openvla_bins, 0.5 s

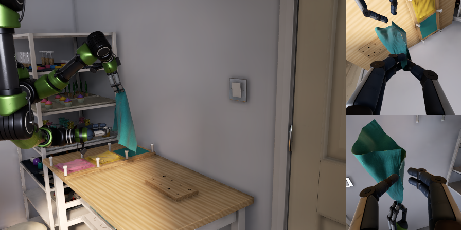R -289 59 1466, 67 -18 72, -74 -12 66, 20, tips 0 -19 145, 12 18 147, -12 18 147. L -227 -112 1445, 25 83 50, -9 -49 86, 0, tips 0 5 146, 12 -3 147, -12 -5 148. Base. Camera 1383, -3 -98 -21

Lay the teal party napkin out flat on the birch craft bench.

136 126 138 128 128 128 40 128 128 128 128 128 128 128 128 128 128 128 128 128 128 128 0 128 128 128 128 128 128 128 128 128 128 128 128
